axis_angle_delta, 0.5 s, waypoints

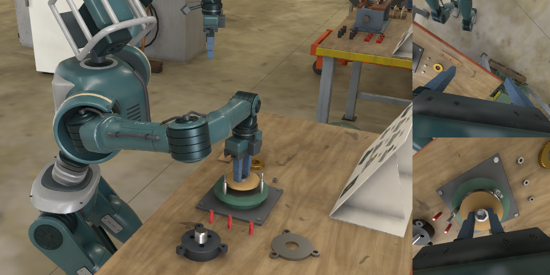R 431 -122 82, 0 0 -100, 60 80 0, 29. L 326 328 295, 0 0 -100, 0 100 0, 110. Base. Camera 371 -1418 822, -3 90 -44, 100 4 2

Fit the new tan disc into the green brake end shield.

right position: -0.1 0.0 -0.3; rotation: 0.33 -0.94 0.03 0.1; gripper: 0.0
left position: 0.0 0.0 0.0
